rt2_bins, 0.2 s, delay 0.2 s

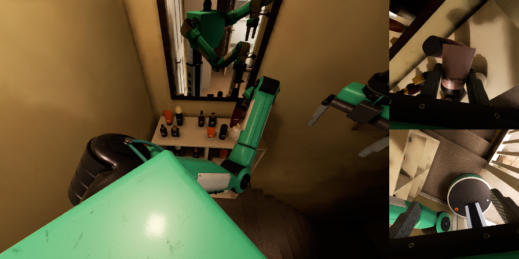R 543 -6 408, 5 1 -100, -16 -99 -2, 110. L 724 330 226, 34 40 -85, -3 -90 -44, 37. Camera 110 61 672, 46 53 -72, 75 -66 0

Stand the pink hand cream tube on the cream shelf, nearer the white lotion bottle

0 128 128 128 128 128 128 0 141 108 115 127 107 144 191
